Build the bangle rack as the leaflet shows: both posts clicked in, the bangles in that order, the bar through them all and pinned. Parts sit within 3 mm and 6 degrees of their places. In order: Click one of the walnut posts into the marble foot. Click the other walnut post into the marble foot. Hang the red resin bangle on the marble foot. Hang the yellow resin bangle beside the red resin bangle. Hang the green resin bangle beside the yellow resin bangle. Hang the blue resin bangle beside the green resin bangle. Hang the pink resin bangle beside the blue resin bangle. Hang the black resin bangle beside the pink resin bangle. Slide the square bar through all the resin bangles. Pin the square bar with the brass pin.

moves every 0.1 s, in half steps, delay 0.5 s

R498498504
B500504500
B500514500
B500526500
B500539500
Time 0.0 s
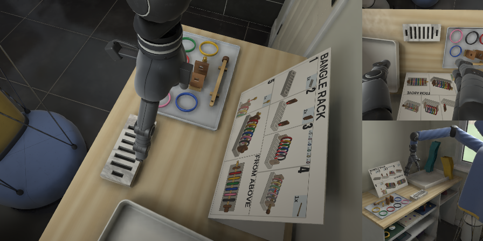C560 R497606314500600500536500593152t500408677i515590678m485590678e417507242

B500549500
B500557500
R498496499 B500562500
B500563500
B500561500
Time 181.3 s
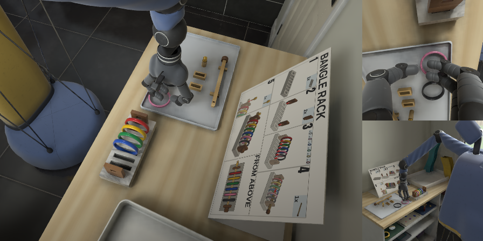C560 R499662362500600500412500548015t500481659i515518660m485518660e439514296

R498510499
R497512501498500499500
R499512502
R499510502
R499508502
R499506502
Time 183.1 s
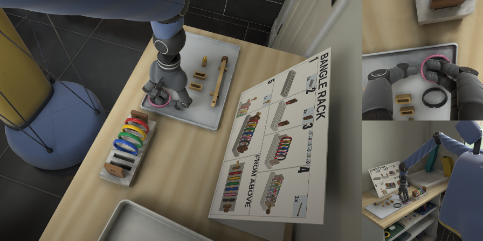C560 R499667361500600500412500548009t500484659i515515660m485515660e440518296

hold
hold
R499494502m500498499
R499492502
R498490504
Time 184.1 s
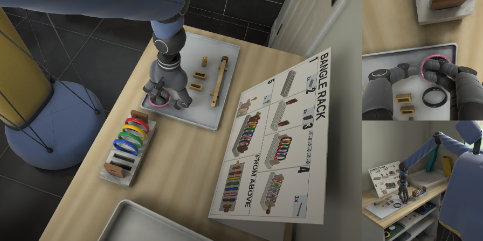C560 R499667361500600500412500548007t500485658i515515660m485514660e440517296

R499482502
R499486502
hold
hold
hold
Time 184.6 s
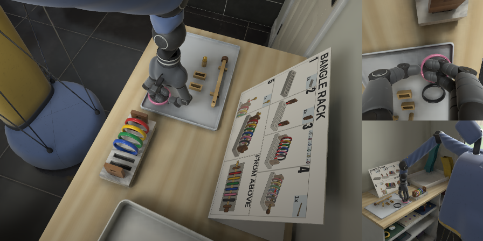C560 R499664362500600500412500548007t500485658i515515660m485514660e439515295

R506496505500502500500
R513492509500504500500
R525488517500508500500
R537486525500512500500
R549484531500516500500
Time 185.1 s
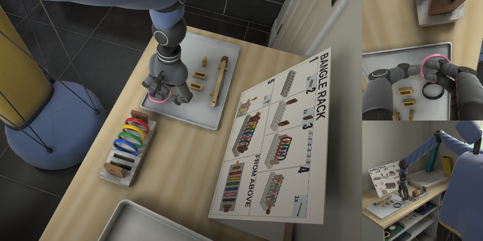C560 R499661361500600500412500548007t500485658i515515660m485514660e439514295

R559486534500520500500
R563492540500522500500e535516551
R565498544499524497500
R563500547499526497500
R558502545498524499500
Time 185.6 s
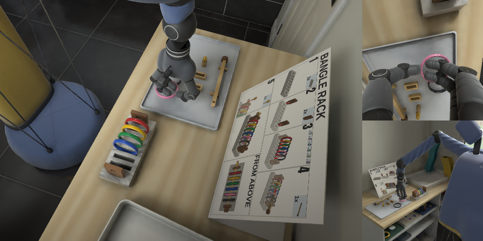C560 R505659364500600500415500553007t500485658i515515660m485514660e441514298

R540510531500516500500i500497499m500497499
R518520518501508498500t500501500
R504522506
R501516503i500498499m500498499
R499512502
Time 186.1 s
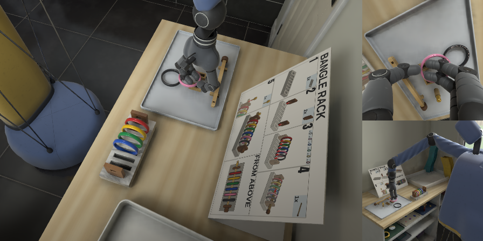C560 R522658374500600500428500570007t500485658i515515660m485514660e450519311

R498508504
hold
hold
hold
Ri500499499m500499499
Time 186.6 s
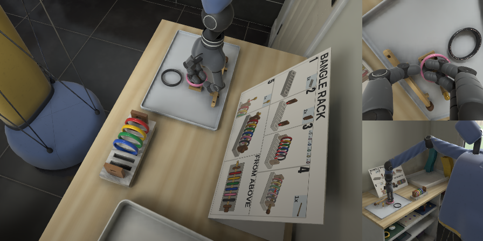C560 R528663379500600500434500575007t500484659i515514660m485514660e454524317

Rt500499500i500499500m500500501
R499498502t500498500i500502500m500502500
Rt500497500i500503500m500503500
Rt500496500i500504500m500504500
Rt500497500m500504500
hold
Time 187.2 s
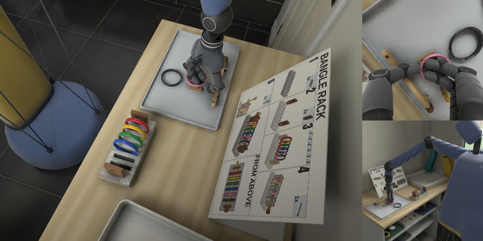C560 R527664379500600500434500575008t500484659i515514660m485514661e454525317

Rm500501499
R499496502
R499494502
R499492502
R497490501
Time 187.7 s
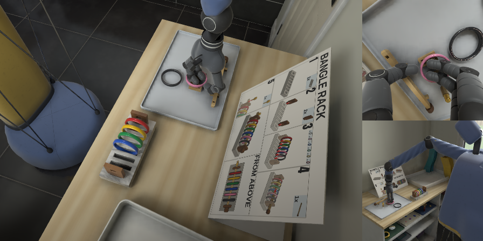C560 R527664379500600500434500575015t500480659i515518660m485518661e454525317

R499488502i500501500
R498482504
R496476504504500496500t500493500i500507500m500507500e491488487
R493468505511500487500
R489466504517500479500t500493500i500507500m500507500
R487468504524502474500t500490501i500511500m500511500
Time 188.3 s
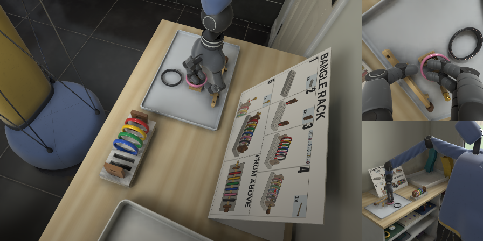C560 R528664379500600500434500575017t500479659i515518660m485519660e454525317

R486476506528502471500t500495500i500506500m500506500
R487482507528500471500t500491503i500512507m500512507
R491486509528502471500t500497500i500503500m500503500
R491492509530504472500t500494505i500510510m500510510e431554410
R489498508531506473500t500494508i500509511m500509511
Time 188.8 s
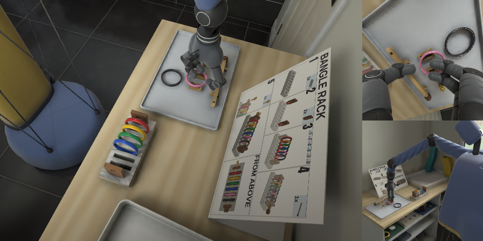C560 R527658379506600505434500575028t500474659i515524660m485524660e448521307

R489502508532508476500t500488515i500508512m500508512
R489508508532508476500t500493509i500503505m500503505
R489512508532508476500t500493507i500506504m500506504e428588435
R490516506531508478500t500499502i500504503m500504503
R492520507528508480500t500496501i500506502m500506502
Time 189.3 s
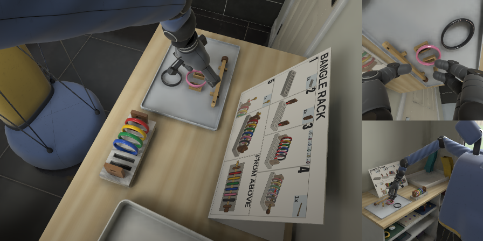C560 R525653381533590529436499577050t500463661i515536664m485536664e431529282

R493524505521506484500t500497500
R496522504t500496501i500502500m500502500
R498518504
R501510503
R499504502
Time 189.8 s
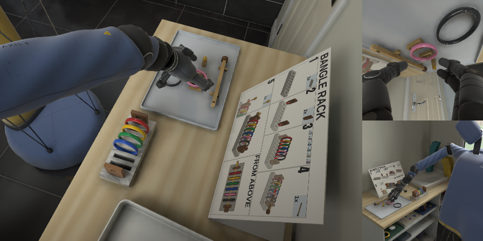C560 R523654383553570547441490580075t500451676i515549678m485549677e414548266

hold
hold
hold
R499500502
Ri500499500m500499500
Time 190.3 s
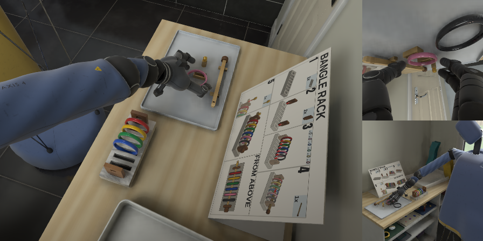C560 R523659384559562552442487581082t500447677i515551678m485551678e408559263

R498502504t500504500i500497500m500497500
R498504504t500502500m500498500e504500502
R499506502t500503499m500498500
R499504502t500500499i500499500
R499502502
hold
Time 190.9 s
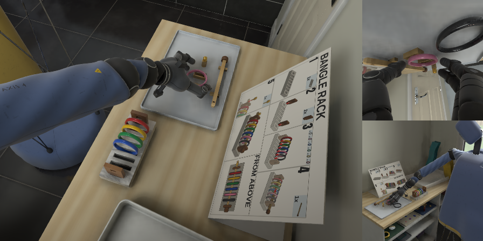C560 R522660384559562552442487581082t500447677i515551678m485551678e408559263

R497500501
hold
R499498502
hold
Rt500504498i500496497m500496498
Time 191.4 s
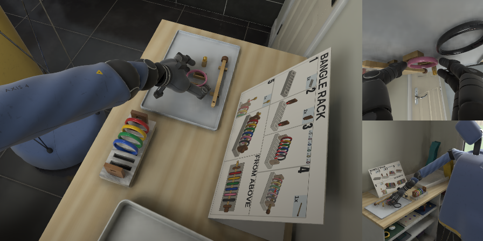C560 R522661384559562552442487581077t500450676i515549678m485549678e409560263

Rt500505496i500495496m500495496
Rt500506495i500494494m500494495
Rt500503500i500498500m500498500
Rt500505501i500496501m500498501
Rt500508501i500494502m500496502
Rt500507500
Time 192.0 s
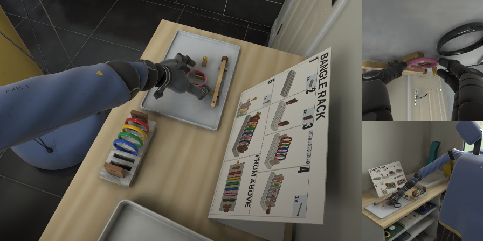C560 R522662384559562552442487581075t500450676i515548678m485548678e409560263

Rt500506499i500492499m500497500
Rm500498499
hold
hold
R499494502
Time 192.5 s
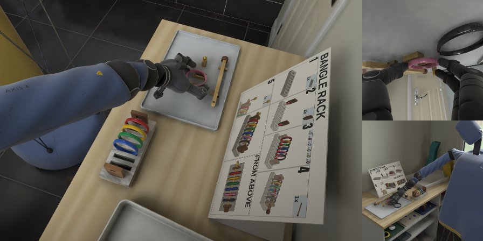C560 R522662384559562552442487581065t500456674i515546676m485541676e409560263

R499490502
R499484502
R497476501
R496460500
R493446496e488468487
R491436496500502500500
R487438491503504504500
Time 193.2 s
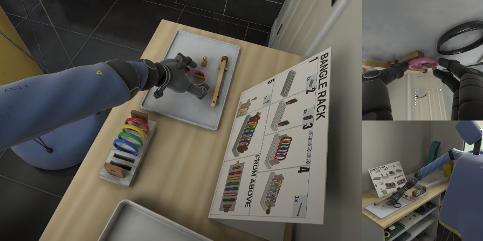C560 R522661384559562552442487581063t500457674i515546676m485538675e409559263

R482448482508512511500
R476464472513520518500e469476478
R473476469516524521500
R475486465517526524500
R475490465517524524500
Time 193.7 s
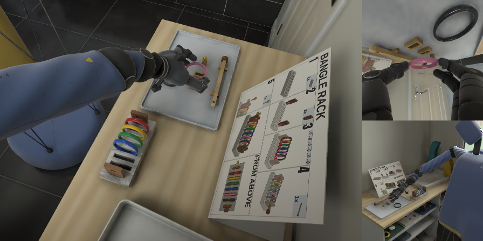C560 R521650383559562552443487581063t500457674i515546676m485538675e406553260

R475492465516524521500
R474492467516526521500
R474490467516526521500e468492484
R476488468516526521500
R476490468517526524500
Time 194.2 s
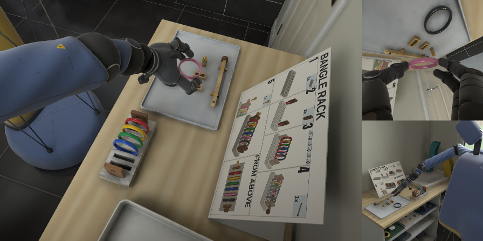C560 R515642375559565549462469587063t500457674i515546676m485538675e398548255

R476494468517524524500
R477492466516524521500
R474492467516526521500e469490487
R474492467515526523500
R477492466515526523500
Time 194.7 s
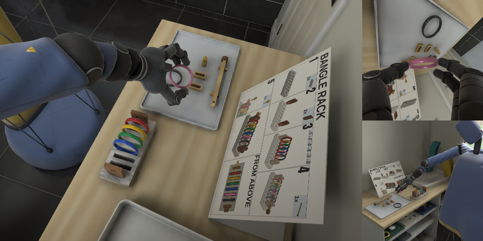C560 R508640365557568546491450586063t500457674i515545676m485538675e389546250

R479490467518524522500
R476490468518524522500
R474492467515526523500
R474490467515526523500
R473490469518526522500
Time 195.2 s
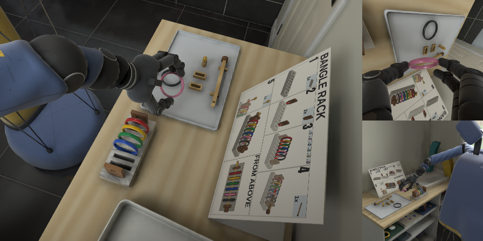C560 R502639355553573544522438575063t500457674i515545676m485538675e380544246

R475490465518526522500e466494487
R475492465515524523500
R477492466515524523500
R476494468516526521500
R476490468518526522500
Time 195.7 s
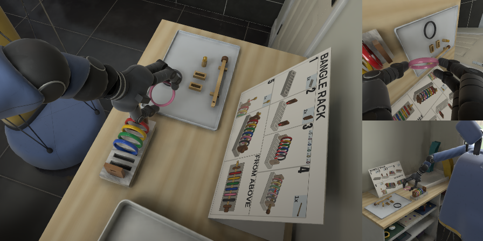C560 R495637346548576544551435556063t500457674i515545676m485538675e371543243

R473490464518526522500
R474490467516524521500e467494490
R474492467515524523500
R477492466517526524500
R476494463518526522500
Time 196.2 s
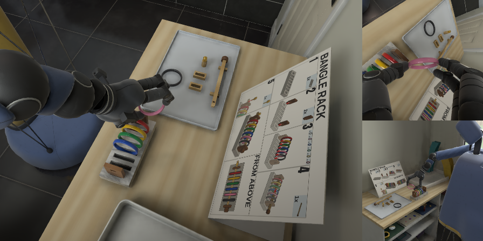C560 R488636336543578545575441531063t500457674i515545676m485538675e362542240

R474492462516526521500
R474490467516524521500
R475490470516524521500
R475492470515526523500
R475494465517526524500
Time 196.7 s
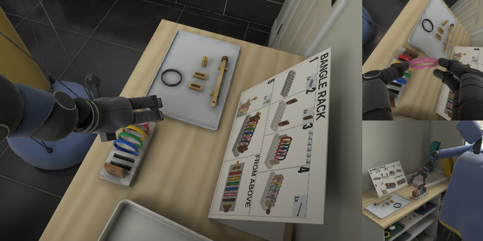C560 R482634328538579548589454505063t500457674i515545676m485538675e353542238

R475500465518524522500
R476516468515522519500e473504496
R479530476513518515500
R488538487506510510500
R496546496
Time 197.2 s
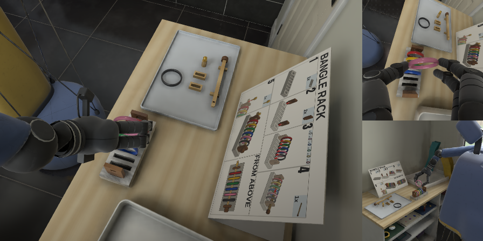C560 R475632318535578552594474477063t500457674i515545676m485538675e344542237

R501546503
R501546503
R499542502
R499534502
R499522502
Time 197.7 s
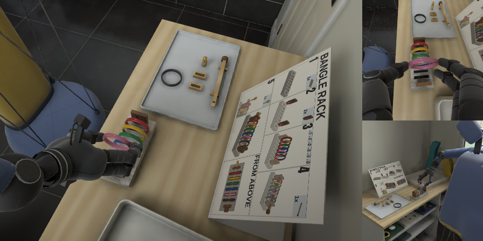C560 R469637309532576556590495456063t500457674i515545676m485538675e338544236

R498514504
hold
hold
hold
hold
